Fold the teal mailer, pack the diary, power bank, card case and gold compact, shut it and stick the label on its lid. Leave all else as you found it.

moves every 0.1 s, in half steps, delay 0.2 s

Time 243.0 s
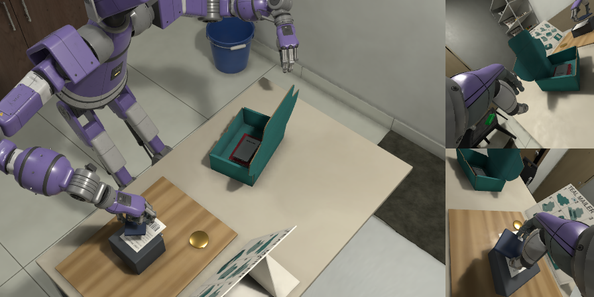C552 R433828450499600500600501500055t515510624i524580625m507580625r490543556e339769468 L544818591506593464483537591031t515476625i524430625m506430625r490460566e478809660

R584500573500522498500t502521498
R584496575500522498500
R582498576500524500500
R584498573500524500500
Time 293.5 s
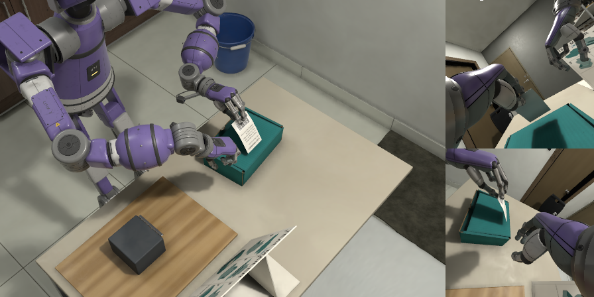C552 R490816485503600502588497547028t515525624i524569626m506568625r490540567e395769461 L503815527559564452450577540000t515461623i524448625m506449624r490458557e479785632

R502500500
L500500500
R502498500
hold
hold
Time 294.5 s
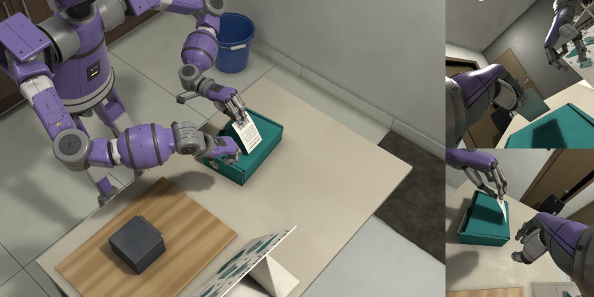C552 R494817490503600502588496547028t515525624i524569626m506568625r490540567e402771466 L503819526560564453449576539000t515461623i524448625m506449624r490458557e477790630

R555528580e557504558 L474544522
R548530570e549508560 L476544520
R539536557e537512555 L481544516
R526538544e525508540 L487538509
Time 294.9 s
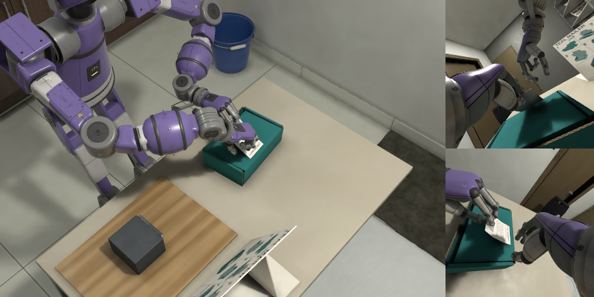C552 R507824508502600502588497547028t515525624i524569626m506568625r490540567e414772479 L498829529561564454448577538000t515461623i524448625m506449624r490458557e473794631

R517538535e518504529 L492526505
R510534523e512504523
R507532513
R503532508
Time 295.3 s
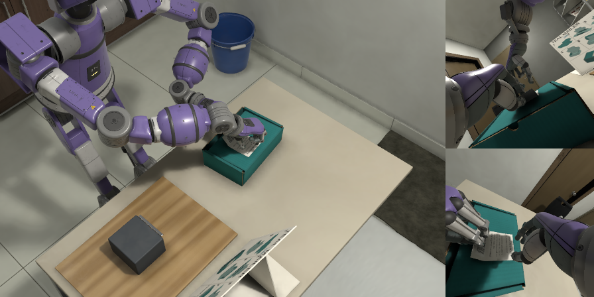C552 R512831517503600502588497547028t515525624i524569626m506568625r490540567e419774487 L495835531562564454448577538000t515461623i524448625m506449624r490458557e472796631

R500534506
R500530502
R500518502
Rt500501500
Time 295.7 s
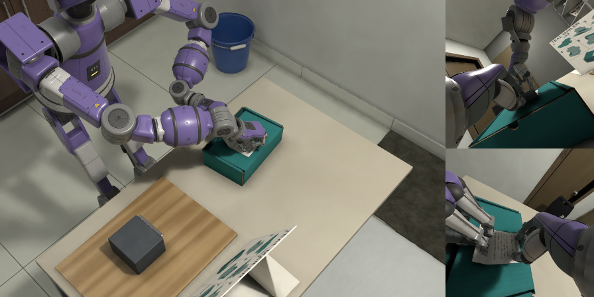C552 R512838518503600502588497547029t515525624i524569626m506568625r490540567e420776489 L495835531561564454448577538000t515461623i524448625m506449624r490458557e472796631

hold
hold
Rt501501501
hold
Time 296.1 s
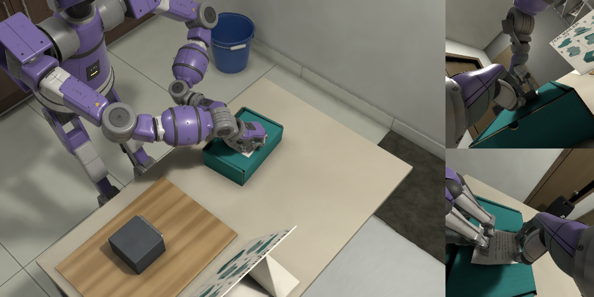C552 R512838519502600502588497547029t514524624i524569626m506568625r490540567e420776491 L495835531561564454448577538000t515461623i524448625m506449624r490458557e472796631

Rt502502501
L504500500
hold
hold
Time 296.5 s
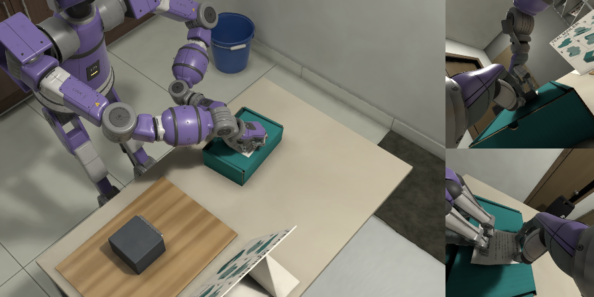C552 R512838519502600501588497547029t514525625i524569626m506568625r490540567e420776491 L495835531561564454448577538000t515461623i524448625m506449624r490458557e472796631

Lt500498499
Lt500499500i500501500m500501500
Rt502502500 Lt500501500i500499500m500499500
Lt500501500i500498500m500498500
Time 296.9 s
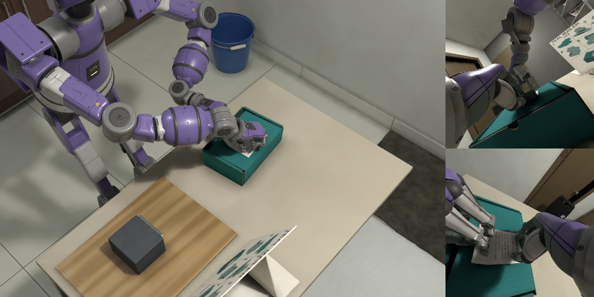C552 R512838519502600501588497547029t515525625i524569626m506568625r490540567e420776491 L495835531561564454448577538000t515461623i524448625m506449624r490458557e472796631

Lt500502500i500497500m500497500
Lt500503500i500497500m500497500
Lt500507500i500493500m500493500r500501501
Lt499511501i500490500m500491501r500501505
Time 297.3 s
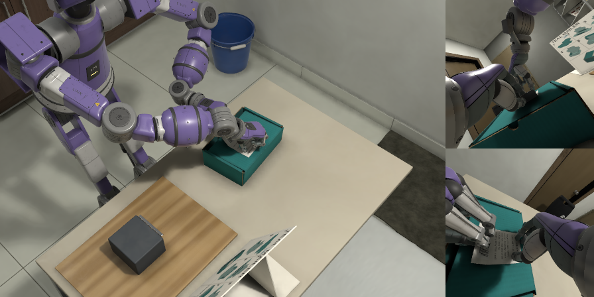C552 R512838519502600501588497547029t515525625i524569626m506568625r490540567e420776491 L495835531562564454448577538001t516463623i524447625m506447624r490458557e472796631

Lt499511501m500492501r500502506
Lt499509501r500501506
L500500502t499506500r500501504
Rt502502499 L487500513
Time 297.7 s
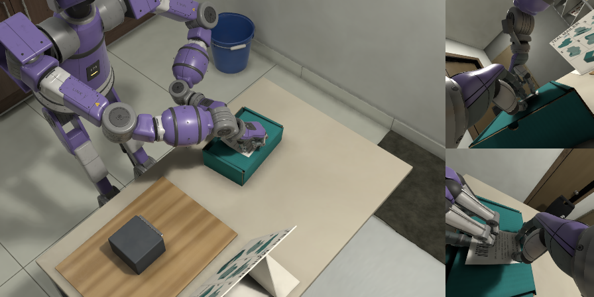C552 R512838519502600501588497547029t515525625i524569626m506568625r490540567e420776491 L495835531562564454448577538023t516474624i524436625m506437625r490460562e472796631

L472502526m500499500
R491514507 L463498539502502502500r500500501
R483510515t499502500 L472494548504506504500t499508500i500494500m500494500
R476510520 L493484565504512506500t499513500i500489500m500489500
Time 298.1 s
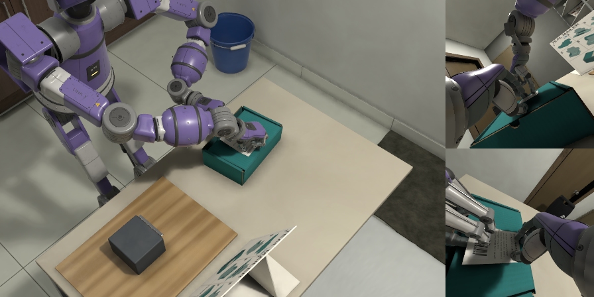C552 R512838519502600501588497547028t517525624i524569626m506568625r490540567e420776490 L491835535561564454448576538026t515477624i524436625m506436625r490460565e470794634

R468508523i500499500 L517474581507516507500t499519499i500486500m500486500
R462510527t501499501 L545466581507516507500t500512500i500490500
R458510529e478504474 L566464571504514506500t501500500
R458512527t501498501m501498499e480504476 L577468562504510504500t501494501
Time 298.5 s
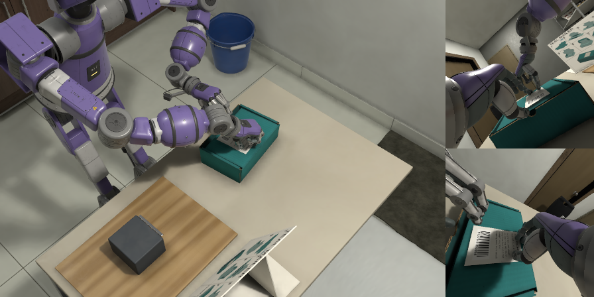C552 R507838523503600501588496547026t515528623i524568626m506570626r490540567e416778485 L492831550554569452449572546054t514492624i524423625m506423625r490460566e474774648

R460514527t501496501 L585468559504510504500
R460514527m501497499 L587468559502510504500t500497500
R460508525t503494502m500499500 L587468561502508504500
R465490515t504493502 L585468563504508504500t500499500
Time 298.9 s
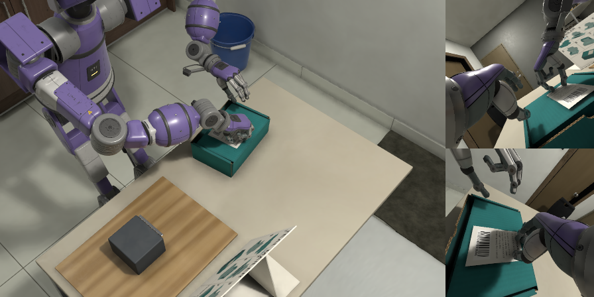C552 R501838528504600501588496547024t513530623i524568626m507569625r490540567e413778481 L506824562548572450450570552054t515488624i524420625m506420625r490460566e474757653

R472470502502502500500t504490502i500503500m499503500 L577470560504508504500
R468452479502508496500t501488500i500508500m500508500 L549478540
R458452457503512494500t499489499i500512500m500512500 L515494513
R449450440505516490500t499493499m500509500e433484435
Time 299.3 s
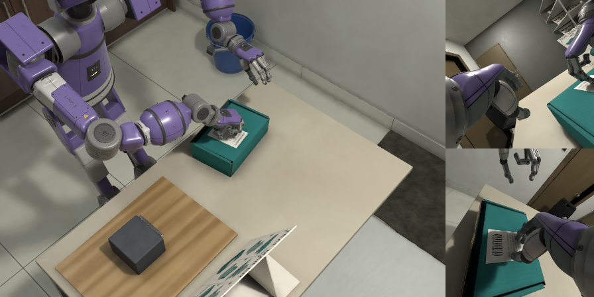C552 R493833531504600502589496546033t516522625i524570626m506570625r490540567e408777474 L525817576543575449452567557052t515487624i524420625m506420625r490460566e472740656

R446452432505518490500
R446454428503518490500
R446456426503518490500
R442456424505520490500
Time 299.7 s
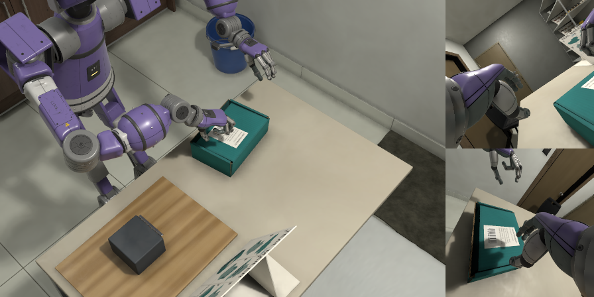C552 R482823518512599504593487534052t515513624i524580626m506580625r490540567e392774461 L526816577543575449452567557052t515487624i524420625m506420625r490460566e472740656

R444460430505518492500
R467476459502510496500
R491492485500504498500
hold
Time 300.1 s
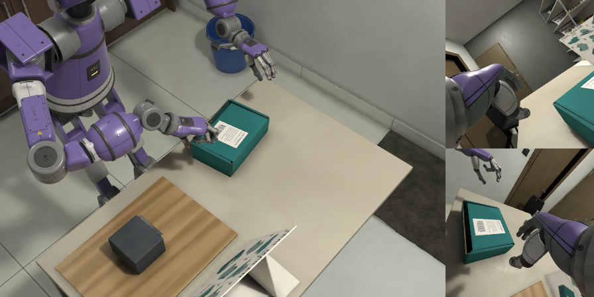C552 R472814504520598505595480522053t515513624i524580626m506580625r490540567e377773454 L526817577543574449452567557052t515487624i524420625m506420625r490460566e472740656

hold
hold
hold
L498500500
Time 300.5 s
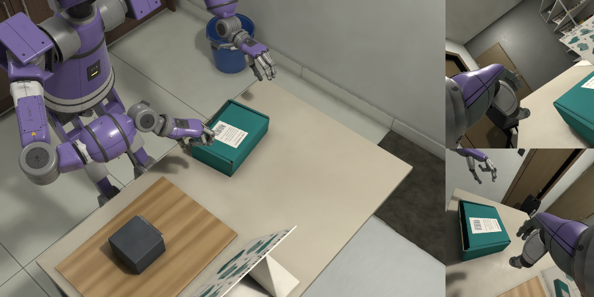C552 R471813502521598504596479520053t515513624i524580626m506580625r490540567e374773454 L526817577543575449452567557052t515487624i524420625m506420625r490460566e472740656

R498502500 L498502500
L498502500
hold
hold
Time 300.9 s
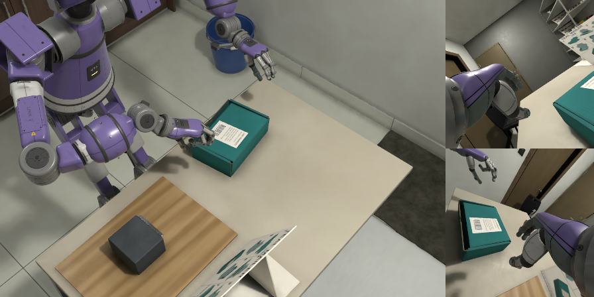C552 R471813502521598504596479520053t515513624i524580626m506580625r490540567e374773454 L525817577543575449452567557052t515487624i524420625m506420625r490460566e472740656

hold
R512512525498486504500t500507500i500494500m500495500
R526524548497472508500t500512500i500488500m500489500e555490512
R533530556495466510500t500505500i500498500m500498500r500500499e568486519
R532530554495468510500t501514498i499494499m500494499r500500497e566488523
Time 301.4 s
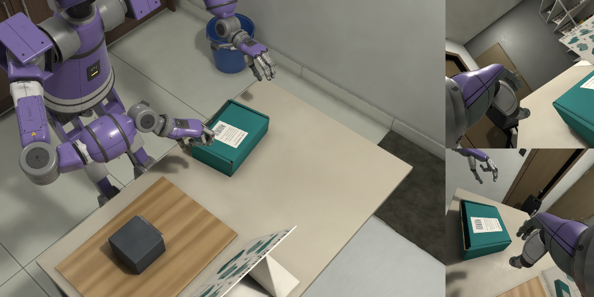C552 R471814503519598505595480524050t515514624i524579626m506579625r490540567e376773454 L525817577543575449452567557052t515487624i524420625m506420625r490460566e472740656

R533526556495468508500t500502500i500496500m500496500r500500499
R531526556495466508500t499502500r500500501
R530528554497468510500t499503500i500497500m500498500r500500501
R532530554497470508500t501517496i499492498m500493498r500501498
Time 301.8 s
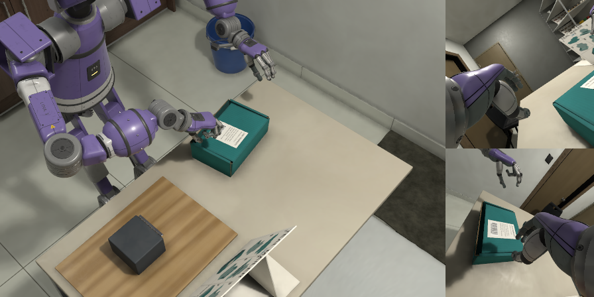C552 R479821517510599504586489550029t516526624i524569625m506570625r490540565e395770461 L525817577543575449452567557052t515487624i524420625m506420625r490460566e472740656

R532534554497478506500t500501500i500498500m500498500r500500501
R532536554498486504500t500493502i500503501m500501501r500500501
R530538550t499490502
R526538544i500502500
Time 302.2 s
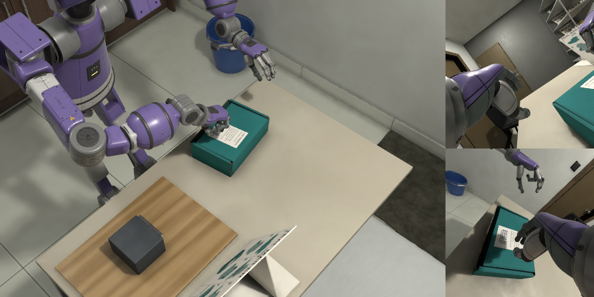C552 R485828529503600503575496566018t516533623i524565625m506566625r490540565e407772471 L525817577543575449452567557052t515487624i524420625m506420625r490460566e472740656

R516532527
R507528513
R502526504
R500520500
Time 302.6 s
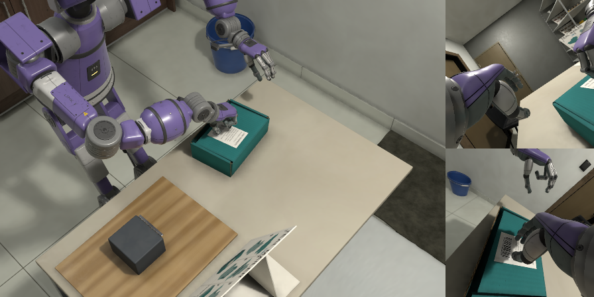C552 R490836537502600503574496567028t515526624i524568625m506568625r490540566e411777478 L525817577543575449452567557052t515487624i524420625m506420625r490460566e472740656

R496498500e502492496
R488482505
R475480516
R462492525
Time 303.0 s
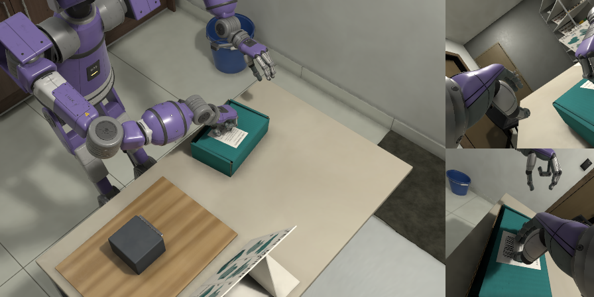C552 R490837537503600503574496567028t515525624i524568625m506568625r490540566e411776477 L525817577543575449452567557052t515487624i524420625m506420625r490460566e472740656

R471508518
R491516507
R500520502
R500520500
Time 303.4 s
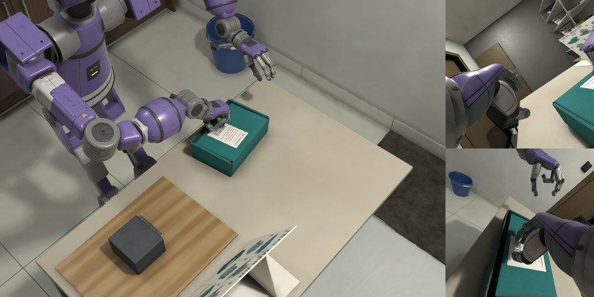C552 R484837541503600503574496567028t515525624i524568625m506568625r490540566e409777476 L525817577543575449452567557052t515487624i524420625m506420625r490460566e472740656

R498512500
R498508500
R500484498
R495456492500504498500t501497501i500503500m500503500 L502500502500502500500t500503500i500497500m500497500
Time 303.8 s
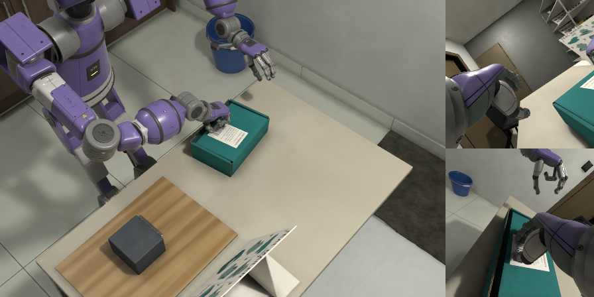C552 R484838541503600503574496567028t514526624i524568625m506568625r490540566e409778476 L525817577543575449452567557052t515487624i524420625m506420625r490460566e472740656

R484436473503512494500t501491501i500509500m500509500 L505492512502504502500t500508500i500491500m500491500
R468436452505522492500t500486500i500514500m500514500 L510486523504504504500t500514500i500486500m500486500e489480507
R455440435507530489500t500484500i500516500m500516500e429484436 L512482527506506503500t500516500i500485500m500484500
R448442428507532489500t500483500i500517500m500517500 L512482525504506504500t500516499i500484499m500483500
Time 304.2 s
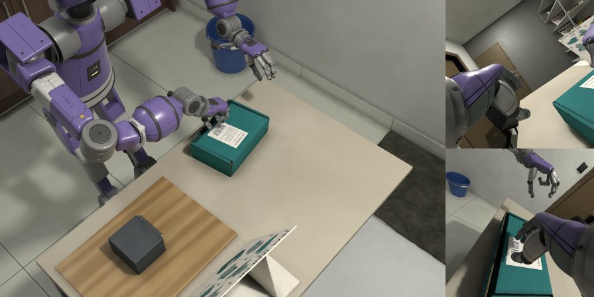C552 R483831539505600503576494564035t515522625i524572625m506572625r490540566e407775472 L526816578542575449453566558059t515490624i524416625m506416625r490460566e471739656

R446444424507532489500t500483500i500515500m500517500 L514482527504506504500t500512498i500489499
R444450422507532489500t500484499i500513500m500517500 L514484529506506505500
R439454421505532492500t500487498i500509500m500512500 L512484529506506505500
R435458419503532494500i500506499 L512484527504506504500
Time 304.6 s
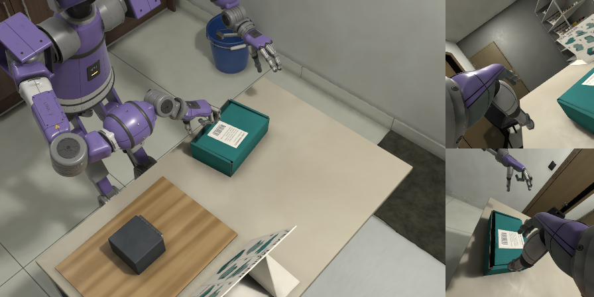C552 R471816522515599507589483542084t515498625i524596626m506597626r490540566e384772456 L529812584537579450454562563096t515511623i524394624m506395625r490460566e469732657

R435462419502530494500i500504498e397478472 L507492517504504502500
R444468426502528494500e406476480
R466480455 L500500500500500500500
R487496485500506500500
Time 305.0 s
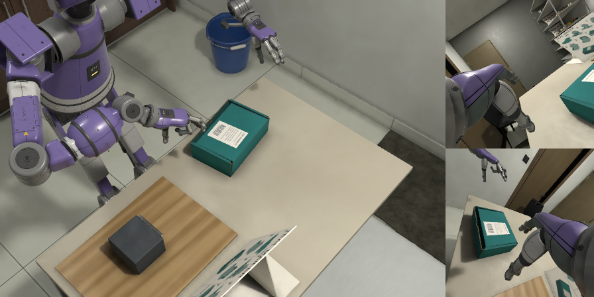C552 R459808506522597505595477522096t515488623i524603625m506606626r490540566e366770451 L530810589533581452454559567096t515512623i524394624m506394625r490460566e468729657

L502500500
hold
R502500500
hold
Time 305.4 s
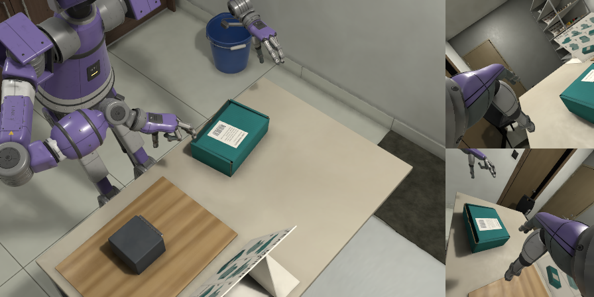C552 R455806500524597504596475514096t515488623i524602626m506606626r490540566e359768450 L531810589533581452454559567096t515512623i524394624m506394625r490460566e468729657

hold
hold
hold
hold
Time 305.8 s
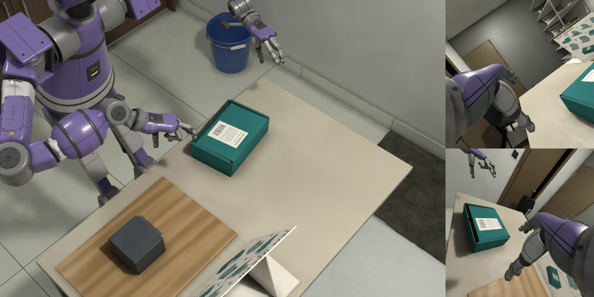C552 R455806500524597504596476514096t515488623i524602626m506606626r490540566e359768450 L531810589533581452454559567096t515512623i524394624m506394625r490460566e468729657

hold
hold
hold
hold
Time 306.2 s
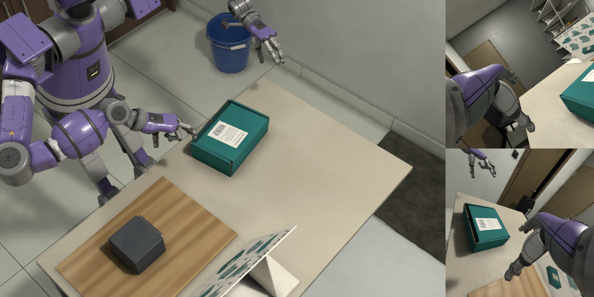C552 R455806500524597504596476514096t515488623i524602626m506606626r490540566e359768450 L530810589533581452454559567096t515512623i524394624m506394625r490460566e468729657

done
